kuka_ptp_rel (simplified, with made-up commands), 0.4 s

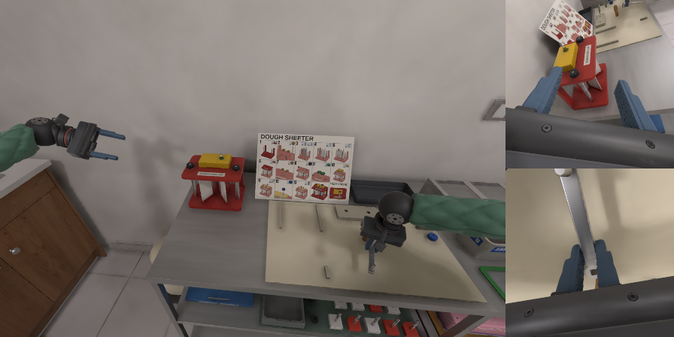R joints 58 90 -84 131 65 -70 -98, 489 -494 932, 9 -7 -99, 57 82 0, 15. L joints 75 56 -75 81 152 -74 61, 853 298 1199, -11 -94 -31, -79 27 -55, 65. Torso joints 789. Base. Camera 147 -19 1564, 79 -16 -59, -20 -98 0

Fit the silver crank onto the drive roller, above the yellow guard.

R: PTP_REL {A1 5.18, A2 -8.14, A3 6.52, A4 -0.44, A5 7.06, A6 -11.02, A7 1.44}
R: GRIP(0.5)
L: PTP_REL {A1 0.00, A2 -0.04, A3 0.00, A4 -0.06, A5 0.00, A6 -0.02, A7 -0.01}
